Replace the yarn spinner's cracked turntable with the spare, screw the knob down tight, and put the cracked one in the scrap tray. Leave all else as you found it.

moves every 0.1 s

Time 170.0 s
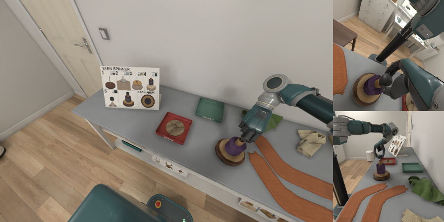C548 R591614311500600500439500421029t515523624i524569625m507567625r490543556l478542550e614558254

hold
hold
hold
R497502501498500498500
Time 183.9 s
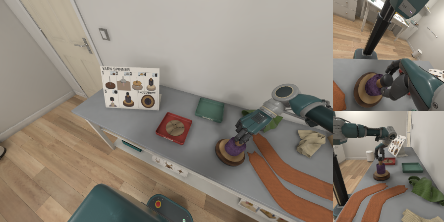C548 R590620311501600497415499447044t515517624i524576625m507577625r490540566l479539560e617561248

R499499499499441498500
R499499499499444498500
R499499500500457498500
R499499499500473498500
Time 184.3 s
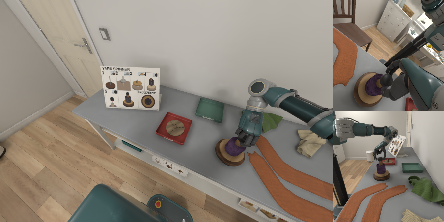C548 R590620311503600499468500405044t515517624i524576625m507577625r490540566l479539560e611561259

R500499499500487499500
Re494475507
hold
hold
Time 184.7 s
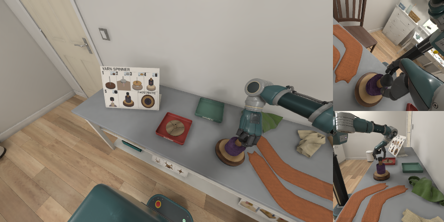C548 R591620311504600499475500403044t515517624i524576625m507577625r490540566l479539560e610554261

hold
R499500499
Rt500503500i500497500m500497500
Rt500505500i500495500m500495500
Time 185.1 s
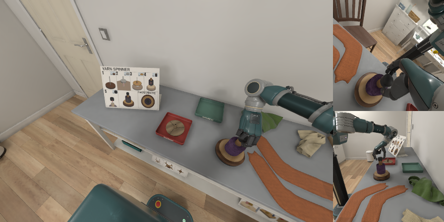C548 R590620311504600499475500403043t515518624i524576625m507576625r490540566l479539560e610554261

R499499500500501499500t500505500m500495500
Rt500505500i500495500m500495500
R498499500500501500500t500504500i500495500m500495500
R498500499t500504500i500495500m500499500
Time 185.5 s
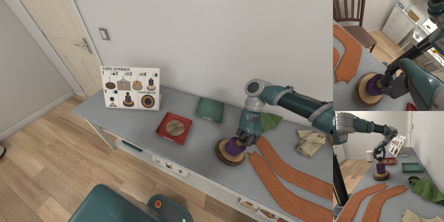C548 R591620311504600499474500404033t515523625i524570625m507571626r490540566l479539560e610554261

R498500499500501500500t500503499i499499500m500498499
R499500500500503500500t500510498i499497499m500495498r500500498l500500498
R499500500500508500500t501516496i499494498m499492497r500500497
R499500499500526500500t501517496i499492498l501500497
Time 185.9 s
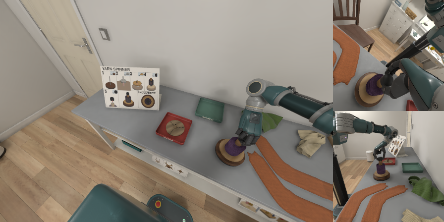C548 R591620311504600498465500406030t514525624i524569625m506570625r490540564l479539558e610555261

R498499499500546500500t502517496i499491498m499491497r500500497e511505483
R499499499500557500500m500492498r500500497l501501497
R499499499500559500500e519504463
R499500499500559500500r500500497l500500498
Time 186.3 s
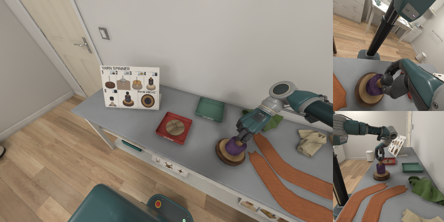C548 R590619311502600496409500459029t514525624i524569625m506569625r490540561l479540555e616556250

R499500499500560500500l500500498e519501450
R499500499501560500500r500501497l500500498
R499500499501559500500e513496446
R499500499501557500500t503517496l500501498
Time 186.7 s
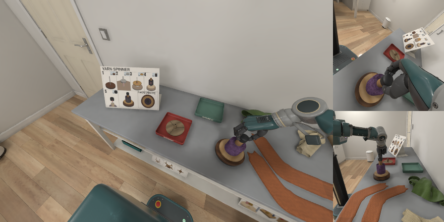C548 R590620311498600496409500541029t514525624i524569625m506569625r491541558l479540553e622556230

R499500499501555500500
R499500499501549500500r499501499e502491464
R498500499501543500500
R498500499500538499500
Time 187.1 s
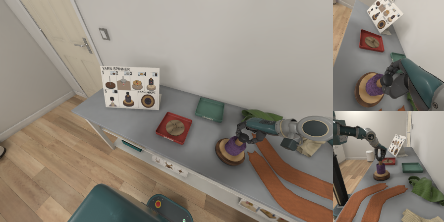C548 R590620312496600498448500585029t514525624i524569625m506569625r490541557l478541551e624552216

R498500499500536499500i498491498r500501499l500501499
R498500499500535499500e500505493
R498500499500536500500
R499500499500538500500
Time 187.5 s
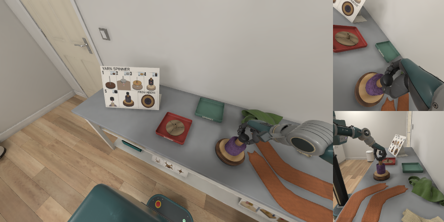C548 R590620311496600500502500600029t514525624i524569625m506569625r490542556l478542551e624552212

R498500499500541500500
R498500499500544500500
R498500500500549500500
R498500500499554500500e494496550
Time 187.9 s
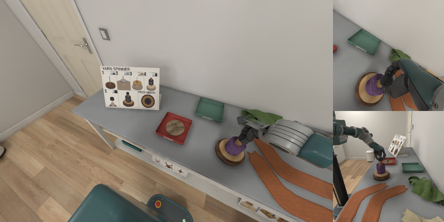C548 R590620311496600503562500579029t515525624i524569625m506569625r490542556l478542551e624553221

R499500500499558500500
R499500500499560499500e486498560
R499500500499561499500
R498500500499560499500e480499552
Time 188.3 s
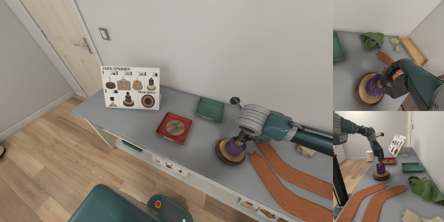C548 R591620311500600505600500506029t514524624i524568625m506568625r490542556l478542551e619553244

R499500500499550500500e481491540
R499500500499534500500t504517496m500494498r500501500e486485525
R499500500499518500500
hold
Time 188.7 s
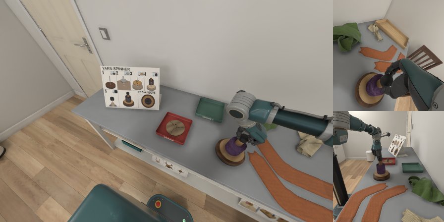C548 R591620311502600504594499465029t514524624i524568625m506568625r490543556l478542551e613549255

hold
Rt504516496
Rt502508498i499496499m500497499
Rt500499500i500501500m500501500
hold
R499500500500499501500t500499500i500502500m500502500
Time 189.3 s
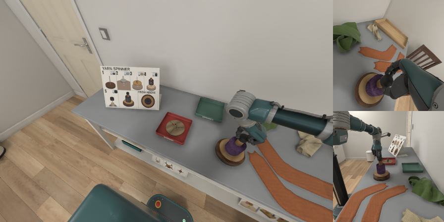C548 R591620311502600504594500465032t514522624i524569625m506569625r490543556l478542551e613549256

R499500500500497500500t500499500i500502500m500502500
R499500499500492500500t500497500i500504500m500504500e502494495
R499499499500473500500t501494500i500506500m500506500r500500503l500499501
R499499499500454500500t501495500r500499504l501498505
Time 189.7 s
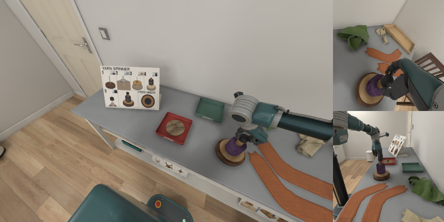C548 R591620311500600504600500490041t514518624i524575625m506575625r490543557l478541551e614547252

R499499498500443500500t501498500r500496505l500498504e519494454
R499500498500441500500m501501500r500498505l501498506
R498499499500440500500r500500504
R498499500500441500500r500501503l501500504e514506440
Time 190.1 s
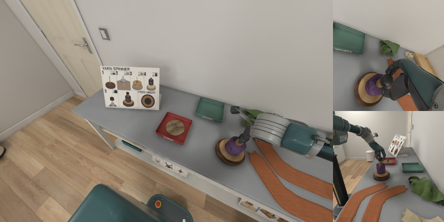C548 R590620311497600502574501567044t515517624i524576625m507576625r490541563l479539558e621547233

R499499500501445500500r500500502l500500502
R499499500501449500500r500500502e504502458
R499500500501454501500r500499501l500500501
R499499500501459501500r500500501e500496480
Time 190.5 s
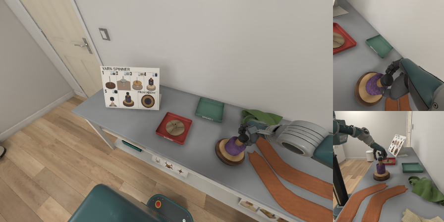C548 R590620311496600500514501599044t515517624i524576625m507576625r490540566l479539559e623548216

R499500500501463501500
R499499501501466500500e500502496
R500499501501467500500
R499499500500467501500
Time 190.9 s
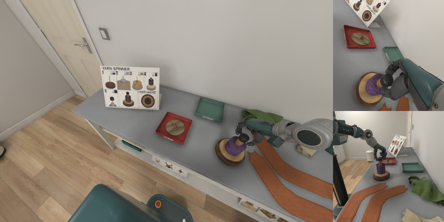C548 R591620311496600499466500594044t515517624i524576625m507576625r490541566l479539560e623547214

R499499500500466501500
R498499500500461500500
R498499500500455500500
R498499500500450500500
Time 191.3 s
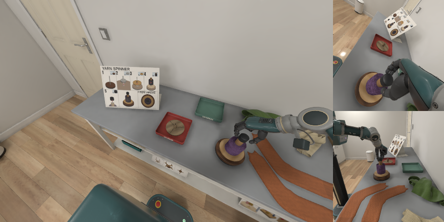C548 R590619312497600496421500561044t515517624i524576625m507576625r490541566l479539560e623552221

R498500500501446500500e494507544
R498500500501442500500
R497499499500440500500
R497499499499440500500e483504552
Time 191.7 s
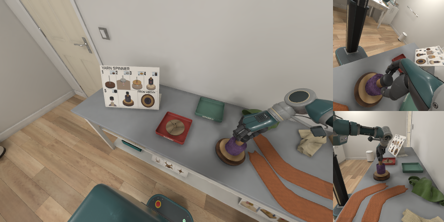C548 R590619311500600497401499484044t515517624i524576625m507576625r490541566l479539560e620554239

R498500499499440499500e480499549
R499500499500440499500
R499501499500440498500e479496539
R499499499500445498500
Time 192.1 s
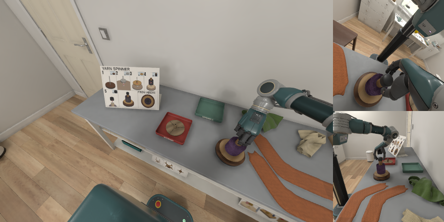C548 R590620311502600498446500416044t515517624i524576625m507576625r490541566l479539560e612554256

R499499499499460498500
R500499499499477499500
R500500499500490499500
hold
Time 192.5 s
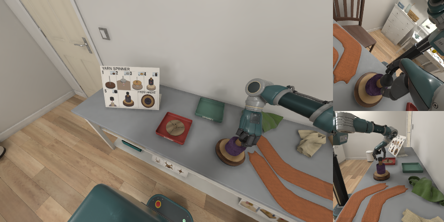C548 R590620311503600499473500404044t515517624i524576625m507576625r490541566l479539560e610553261

hold
R500499499t500501500i500499500m500499500
Rt500505500i500495500m500495500
R500499499500501499500
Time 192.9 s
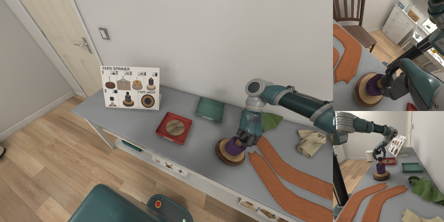C548 R591620311504600499473500404039t515520624i524574625m507574625r490541566l479539560e610553261

Rt500505500i500495500m500495500
R498500500500501500500t500504500i500495500m500495500
R498500500500501500500t500504500i500495500m500495500
R498499500500503500500t500499500i500495500m499500500
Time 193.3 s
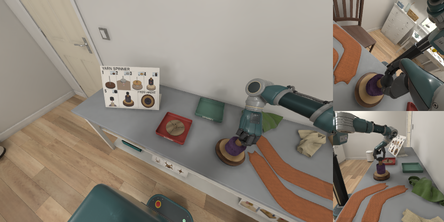C548 R591620311504600499472500404032t515522625i524569626m507570626r490541566l479539560e610553261

R499499500500508500500t500505499i499498499m500498499e500498500
R499500500500527500500t501512498i499496499m500495498r500500498l500500498
R499500500500546500500t502517496i499494498m500493497r500500497l501500497
R500500499500558500500t502515497e517505472
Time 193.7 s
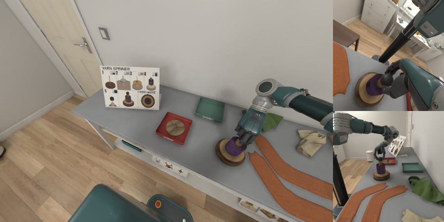C548 R591620311503600497433500426029t514525624i524569625m506570625r490541564l479539558e612554257

R500500499500560500500t502516496i499491498m499492498r500500497l501501497
R499499499501561500500t503517496i498490498m500491498r500500497
R499500499501561500500l500500498e519500451
R500500499501561500500r500500497l500500498
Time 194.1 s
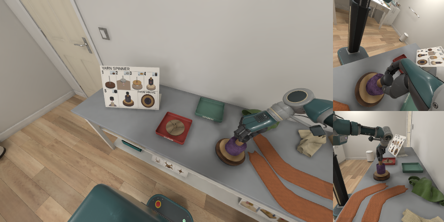C548 R590619311500600495400500503029t514525624i524569626m507569625r490541561l479540555e620554240

R500500499500560500500l500500498
R500500499501556500500e509496450
R499500499501553500500r500501498l500501498
R499500500501547499500
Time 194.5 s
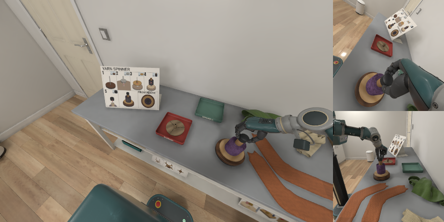C548 R591620311496600497431500573029t515525624i524569626m507569625r491541558l479541553e624553221

R499499500501541500500e500489476
R499500499500537500500i499489497r499501498l500501499
R499500499500535500500e499494489
R498500499500534499500e501507490
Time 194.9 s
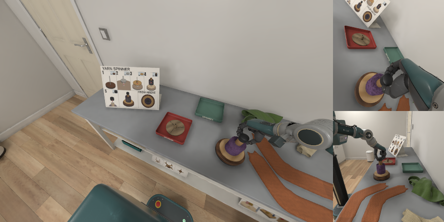C548 R591620311495600499471500596029t515525624i524569625m507569625r490542556l478542551e624549214

R498500499500535499500e501514496
R499500500500537500500
R499500500500541500500
R499500500500545500500
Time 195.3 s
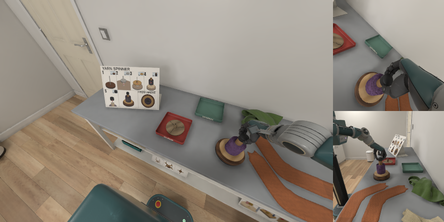C548 R591620311496600501530500595029t515525625i525568625m507569625r490542556l478542551e624552215

R499500500500548499500
R499500500500553499500
R499500500500558500500e489496558
R499500500500561500500
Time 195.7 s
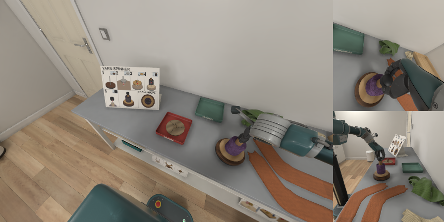C548 R591620311497600504588500548029t515524625i524568625m507568625r490542556l478542551e622552232

R499500501499561499500
R499500500499561500500e479502554
R499500500499556500500i498492498m499494498r500501500e478487545
R499500500499541500500e482481531
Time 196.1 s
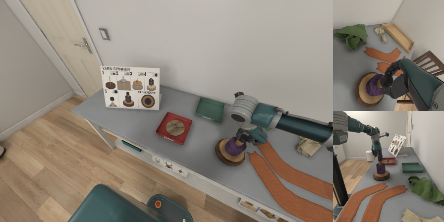C548 R591620311501600505598500478029t513524625i524567625m506568625r490542556l478542551e615551253

R499499500499525500500e487485519
R499499500499511500500
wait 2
Rt503512498i499495499m500496499
Rt501503500i500499500m500499500
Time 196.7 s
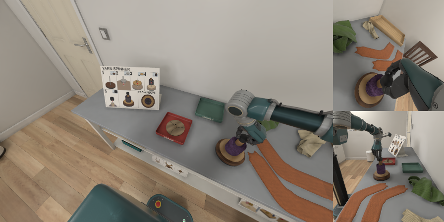C548 R591620311502600504590499457030t513523625i523568625m505568625r490543556l478542551e612547257

R499500500t500499500i500501500m500501500
R499500500500499501500t500499500i500501500m500502500
R499500499500497500500t500499500i500502500m500502500
R499500499500491500500t500498500i500503500m500503500
R499500499500473500500t501494500i500507500m500506500r500499502l500499501
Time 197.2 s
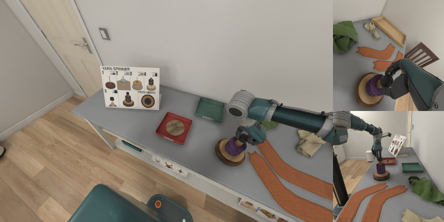C548 R591620311502600504593500462034t513521625i524570625m505571625r490543556l478542551e612547256

R499499499500453500500t502495500r500499504l500500503e514492470
R499499498500442500500t502497500m501504500l500499504
R499499498500440500500t501500500r500499506l501497504e520495447
R499500499500440500500r500499505l501498504
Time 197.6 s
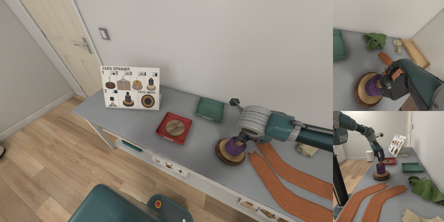C548 R591620311499600504597500524044t514516625i524576625m506576625r490542560l478541555e619545241

R498499500501440500500r500499505l501499504e515505439
R498499500501442500500r500500502
R499499500501445500500r500500502e506504452
R499499501500452501500l500500501
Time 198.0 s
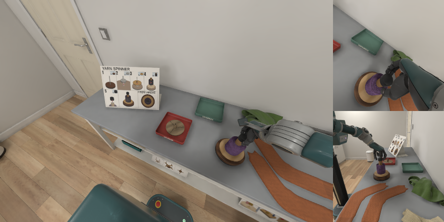C548 R591620311497600501540500592044t515517625i524576625m506576625r490541565l479539559e623546220

R499499501501459501500e500496480
R499499501501464501500
R500499501501467501500e500502495
R499499501501468500500e502514497
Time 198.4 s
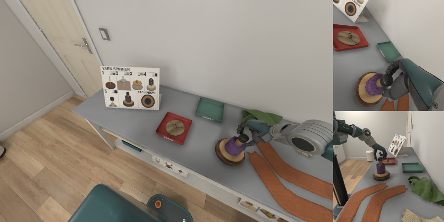C548 R591620312496600499487500599044t515517625i524576625m506576625r490541566l479539560e623545215

R499500500501467500500e503524500
R499499499500465500500e503524504
R499499499500461500500e502524512
R498499500500455500500
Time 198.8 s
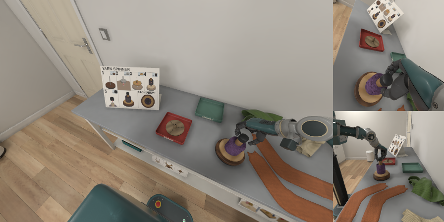C548 R591620312497600497442500581044t515517625i524576625m506576625r490541566l479539560e624554217

R498500500500450500500
R498499501500444500500
R497500500500441500500
R497500499500439500500
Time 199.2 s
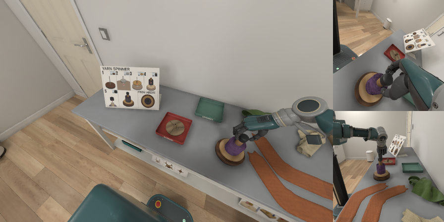C548 R591620312499600496402500519044t515517625i524576625m506576625r490541566l479539560e622559233

R498500498500439500500e484502554
R499499499499439499500
R499499499499439498500
R499500499499439498500
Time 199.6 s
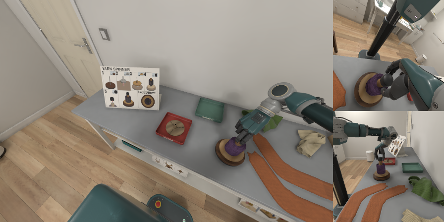C548 R590620311501600497422499438044t515517625i524576625m506576625r490541566l479539560e615560252

R499499499500444499500
R499499500500460499500
R499499500500476498500
hold
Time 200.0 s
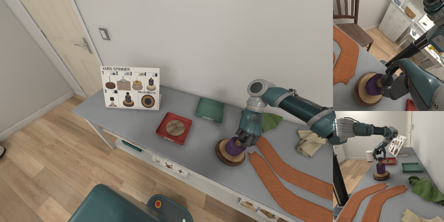C548 R591620311503600499470500405044t515517625i524576625m506576625r490541566l479539560e611560260

hold
R499499499500499499500
R499499499
Re495476506
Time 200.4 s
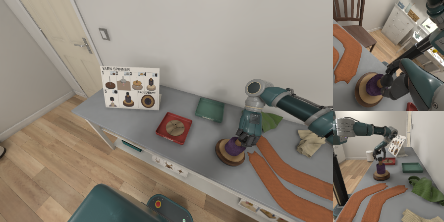C548 R591620311504600499473500404044t515517625i524576625m506576625r490541566l479539560e610560260

hold
hold
hold
R500500499
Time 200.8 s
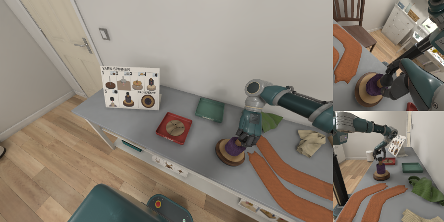C548 R591620311504600499473500404044t515517625i524576625m506576625r490541566l479539560e610554261

hold
R499500499
R499500499
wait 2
R499499499500501500500t500505500i500496500m500496500
Rt500506500i500495500m500495500
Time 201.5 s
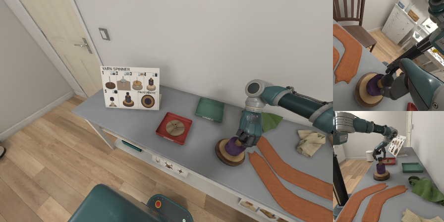C548 R591621311504600499473500404043t515518625i524575625m506576625r490541566l479539560e610554261

R498499499500501500500t500506500i500495500m500495500
Rt500506500i500495500m500495500
R498500499500501500500t500502500i500495500m500495500
Rt500500499i500495500m500499500
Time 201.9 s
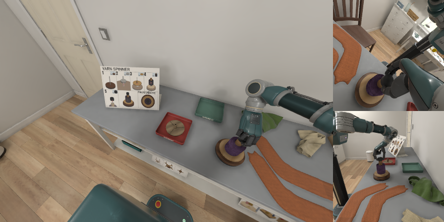C548 R591620311504600499472500404033t515522625i524570626m507571626r490541566l479539560e610554261

R499500499500503500500t500506499i500499500m500498499
R499500500500508500500t501513497i500497499m500495498r500500498l500500498
R499500500500527500500t502520495i499494498m499492497r500500497l501500497e505503493
R499500500500546500500t503520495i499492498m499491497
